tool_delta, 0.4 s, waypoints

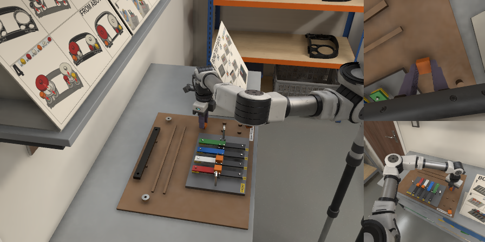R 69 878 1146, 0 100 0, 44 0 90, 24. Base. Camera 915, -1 60 80, 100 2 0

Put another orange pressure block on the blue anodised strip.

R465464456500500492491 B500500500
